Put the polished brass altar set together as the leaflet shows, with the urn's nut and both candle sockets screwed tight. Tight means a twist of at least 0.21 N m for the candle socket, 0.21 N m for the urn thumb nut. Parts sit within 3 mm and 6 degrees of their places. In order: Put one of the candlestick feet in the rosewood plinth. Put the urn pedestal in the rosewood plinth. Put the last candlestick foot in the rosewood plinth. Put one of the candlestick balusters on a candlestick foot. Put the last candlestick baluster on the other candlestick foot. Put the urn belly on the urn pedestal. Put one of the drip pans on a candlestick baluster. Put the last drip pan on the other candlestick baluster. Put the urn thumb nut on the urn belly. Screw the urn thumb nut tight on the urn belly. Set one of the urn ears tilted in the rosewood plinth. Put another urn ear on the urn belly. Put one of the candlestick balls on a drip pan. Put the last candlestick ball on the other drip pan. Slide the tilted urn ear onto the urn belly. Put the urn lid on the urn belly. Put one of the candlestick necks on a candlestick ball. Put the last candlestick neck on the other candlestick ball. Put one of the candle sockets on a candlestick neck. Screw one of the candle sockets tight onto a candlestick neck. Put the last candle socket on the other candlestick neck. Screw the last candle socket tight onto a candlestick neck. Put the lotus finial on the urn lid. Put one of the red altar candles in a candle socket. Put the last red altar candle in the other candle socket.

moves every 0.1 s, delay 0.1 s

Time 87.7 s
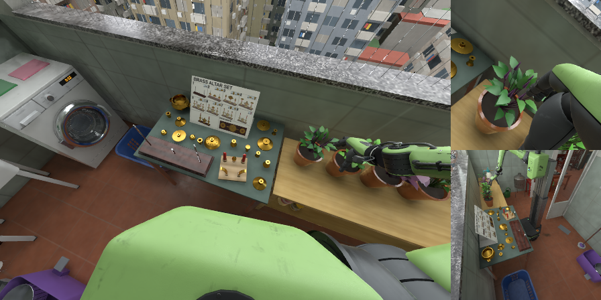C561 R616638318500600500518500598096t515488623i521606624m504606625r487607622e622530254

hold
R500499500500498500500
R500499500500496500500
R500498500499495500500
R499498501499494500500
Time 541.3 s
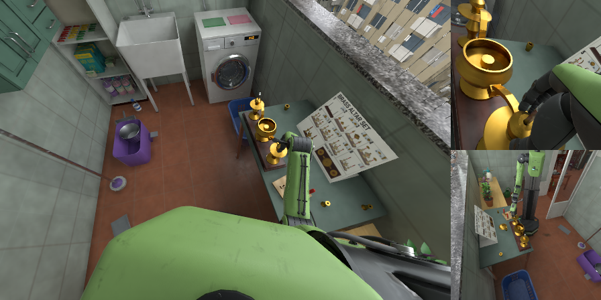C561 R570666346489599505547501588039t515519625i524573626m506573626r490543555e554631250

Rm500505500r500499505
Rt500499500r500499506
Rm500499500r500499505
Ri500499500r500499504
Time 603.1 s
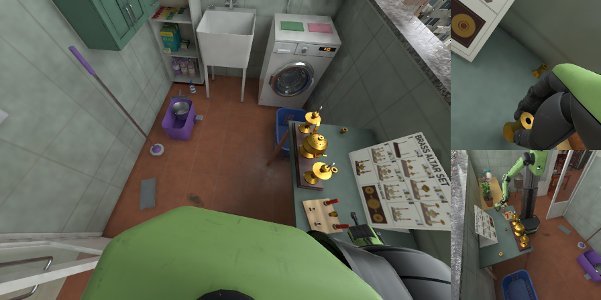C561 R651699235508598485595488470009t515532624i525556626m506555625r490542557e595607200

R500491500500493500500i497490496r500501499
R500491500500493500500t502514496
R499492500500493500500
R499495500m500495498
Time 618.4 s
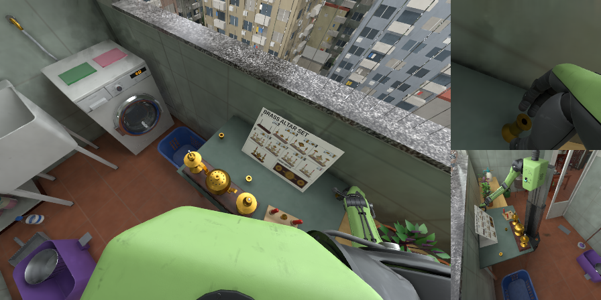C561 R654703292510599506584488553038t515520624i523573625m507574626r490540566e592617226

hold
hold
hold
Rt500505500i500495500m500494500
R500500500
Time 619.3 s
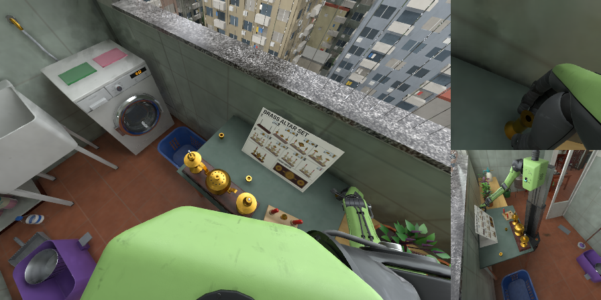C561 R654704292510599506584488554024t515527624i524567625m507565626r490540566e591618228

Rt500504500i500495500m500494500
Rt500504500i500495500m500494500
Rt500504500i500495500m500494499
Rt500505500i500495500m500493499
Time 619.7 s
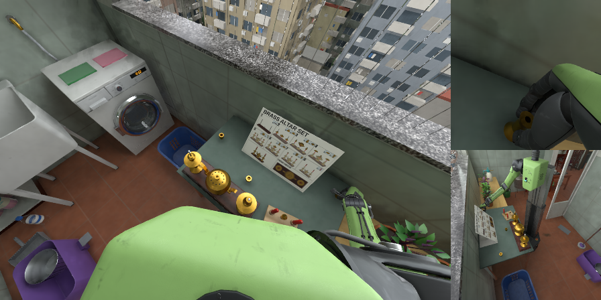C561 R654704292510599506584488554014t515531625i524561625m507559626r490540566e591618228

Rt499500500m499499499
Rt500507498i500498499m499497498
Rt501513496i499496498m499494497r500500497
Rt502516495i499495498
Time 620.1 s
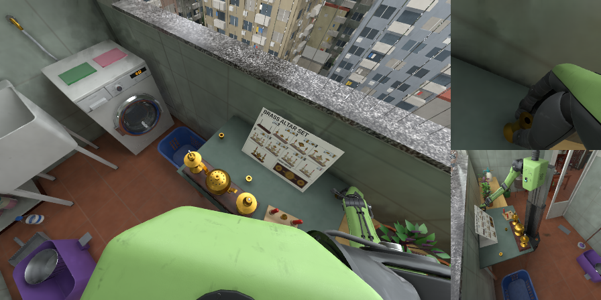C561 R654704292510599506584488554011t515531625i524559626m506557625r490540566e591618228

Rt501512496i499495498m500495498r500500497
Ri499494498m500494498r500500497
hold
Rr500500497
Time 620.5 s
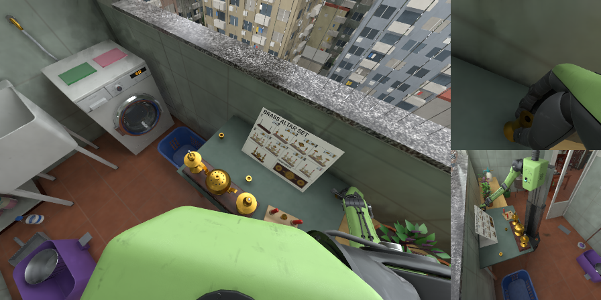C561 R654704292510599506584488554009t515533624i524559625m506556625r490541562e591618228

hold
Ri498493498r500501497
hold
R499500501t501512497r500501498
Rt501513496r500501498
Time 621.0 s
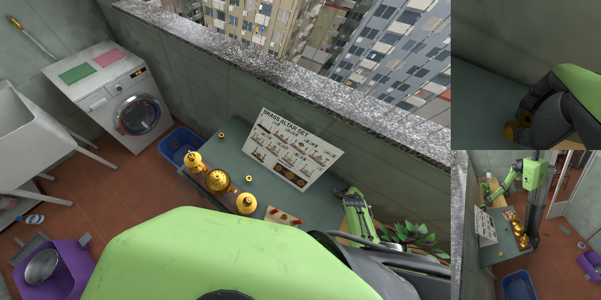C561 R654704292510599506584488554009t515533624i524559625m506555626r490541558e591618228

hold
Ri499493497r500501499
Rt501514496i499492497
R500499500m500494497
R500495500500501500500
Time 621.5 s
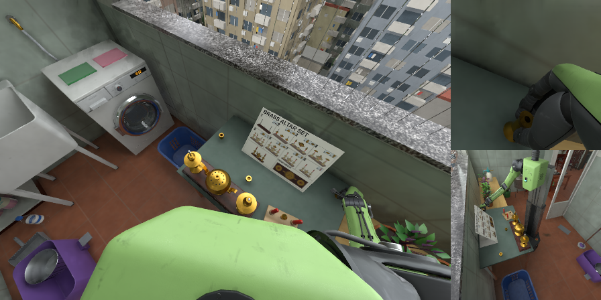C561 R654704292510599506584488554009t515533624i524559625m506555626r490543556e591618229

R500490500500502500500
R500485500500503500500
R499482500500504500500t501515495m499494497
R499481500500504500500
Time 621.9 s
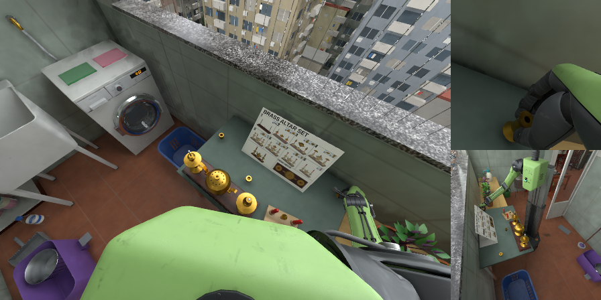C561 R654701292510599506585488551009t515533624i524559625m507555625r490543556e592617226

R499483500500504500500t501516495i498492497
R500489500500503500500i498491497
hold
hold
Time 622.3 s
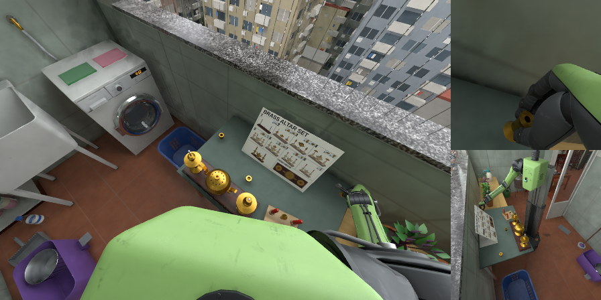C561 R654694292511599505588488547009t515533624i524559625m506555625r490543556e594615221

hold
R499500500
R499498500500501500500
R500491501500504500500
R500481502500507500500
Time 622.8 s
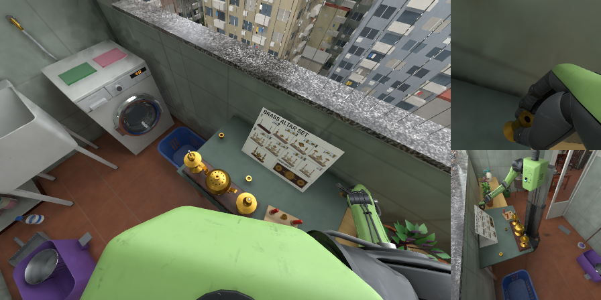C561 R654694292511599505588488546009t515533624i524559625m506555625r490543556e594615221

R499473505500510500500
R498468508500513500500
R498463512500515500500
R496460515499517500500
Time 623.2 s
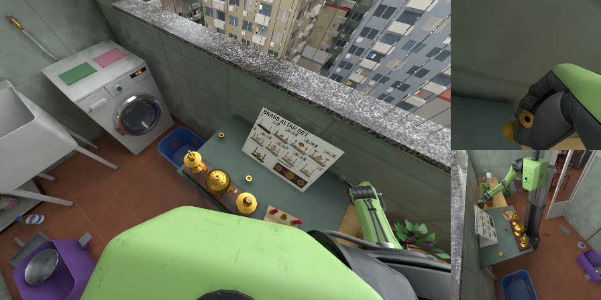C561 R654684294511599504593488533009t515533624i524559625m506555625r490543556e597612220

R495458517499518500500
R493457518499517501500
R489457518498516502500
R483459515498513503500
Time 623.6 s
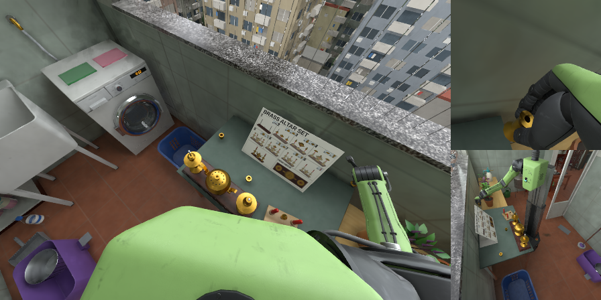C561 R652666301512599500599488509009t515533624i524559625m506555625r490543556e599611227

R472470506499503501500
R465482497500493500500
R466493491500489499500
R474497491500489499500
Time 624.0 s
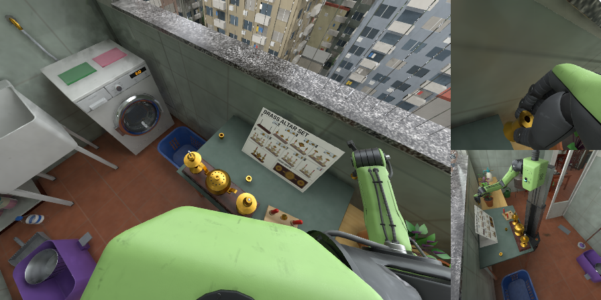C561 R641654303510599499599490503008t515533624i524559625m506555625r490543556e599611229

R485500496500493500500
R494501500500497500500
hold
hold
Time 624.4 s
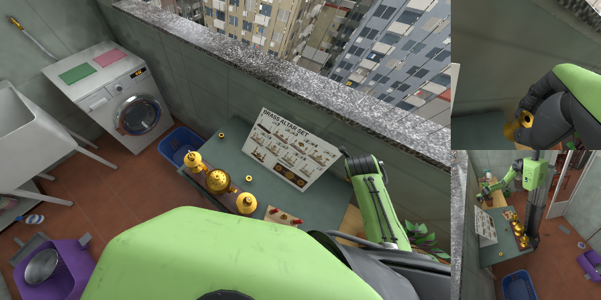C561 R634653301511599500598489513008t515533624i524559625m506555625r490543556e599611223

hold
hold
R500498500t502515495i497490496m500495498
R500491501e500491501
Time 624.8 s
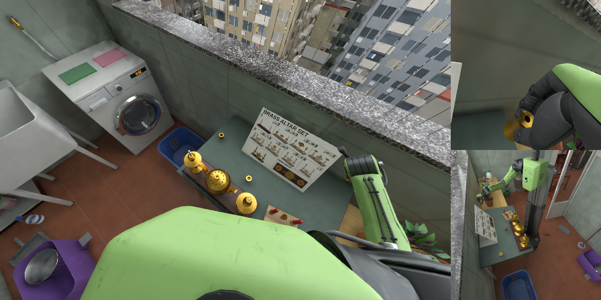C561 R634653301511599500598489514008t515533624i524559625m506555625r490543556e599611223

R500482501e500482501
R500477500e500477500
R500478499e500478500
R500482499e500481499
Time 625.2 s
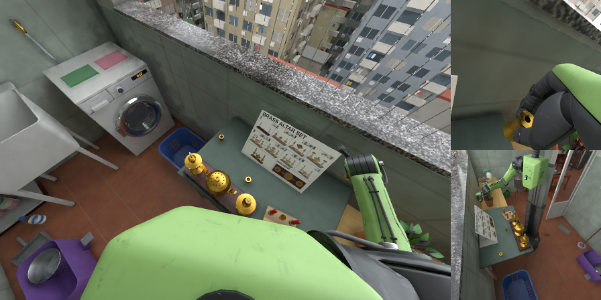C561 R634653302511599500598489514009t515533624i523559625m506555625r490543556e599611223

R500490500e500489500
hold
hold
hold
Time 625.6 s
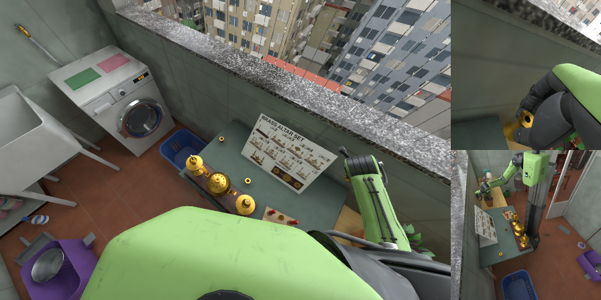C561 R634653301511599500598489514009t515533624i523559625m506555625r490543556e599611223

hold
B499500501
B497500507
B493500517
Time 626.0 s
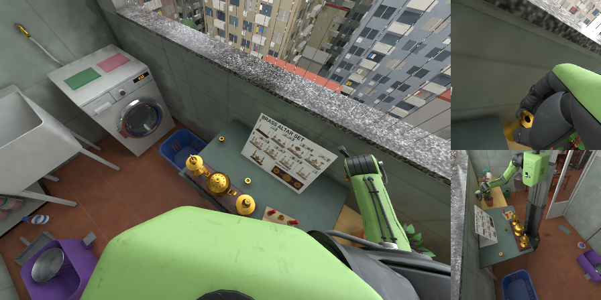C561 R634653302511599500598489514009t515533624i523559625m506555625r490543556e599611223

B488500528
B484499538
R498499500 B480499547
B476499555
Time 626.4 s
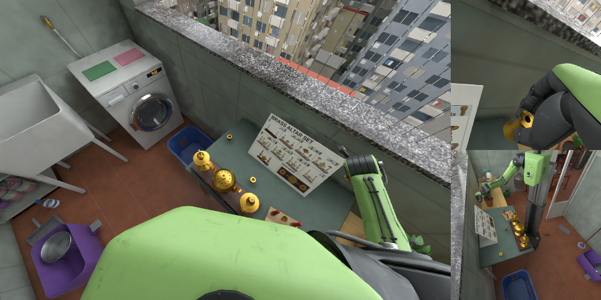C561 R634653302511599500598489514009t515533624i523559625m506555625r490543556e599611222

B473499561
B471498569
B468498575
B466498579
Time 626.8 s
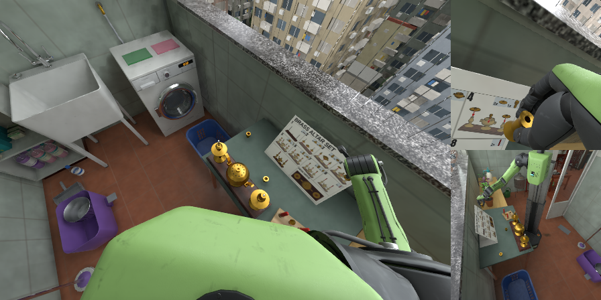C561 R634653302511599500598489514009t515533624i523559625m506555625r490543556e599611222

Rt500515495 B465497580
B465497583
B464497582
R500500501 B465497580
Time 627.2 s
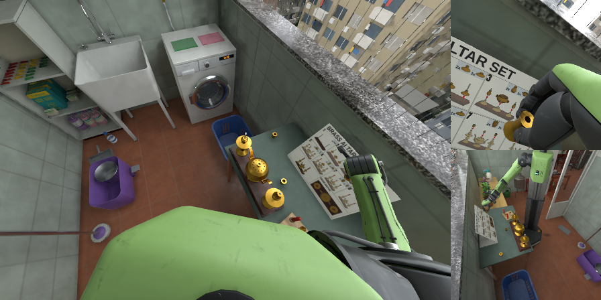C561 R634653302511599500598489514009t515533624i523559625m506555625r490543556e599611222

B466497579
B468497575
R499500500500500500500 B470498570
B472498563
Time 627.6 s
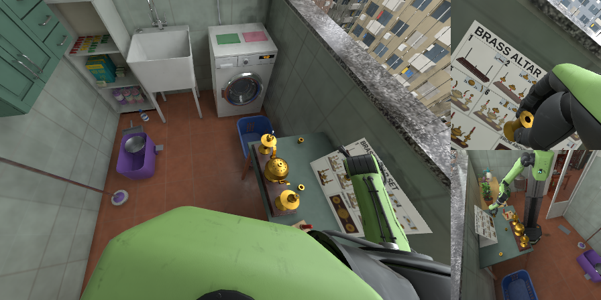C561 R634653302511599500598489514009t515533624i523559625m506555625r490543556e599611223

B475498556
R501500500 B479499549
B483499539
B487499531
